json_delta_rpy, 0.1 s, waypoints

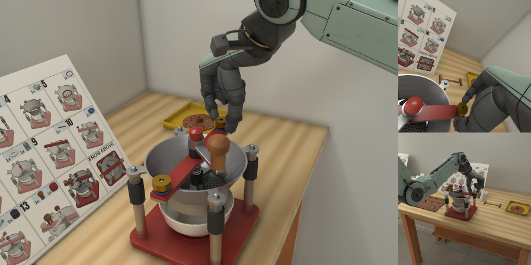R 703 -26 187, -1 -1 -100, 92 -39 -1, 19, tips 20 30 148, 20 83 150, 8 53 88, -13 48 80. Base. Camera 387 444 482, 54 -68 -50, -79 -61 -2

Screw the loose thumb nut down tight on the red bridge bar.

{"arm": {"position": {"x": 1.2, "y": -0.3, "z": 0.6}, "rotation": {"roll": 0.4, "pitch": -0.6, "yaw": 22.0}, "thumb": {"thumb_x": 0.2, "thumb_y": 0.1, "thumb_z": 0.0}, "index": {"index_x": -0.5, "index_y": 0.5, "index_z": 0.4}, "middle": {"middle_x": 0.0, "middle_y": 0.0, "middle_z": 1.5}, "ring": {"ring_x": 0.0, "ring_y": -0.4, "ring_z": 0.1}}, "base": {"forward": 0.1, "left": 0.0, "turn_left": 0.0}}
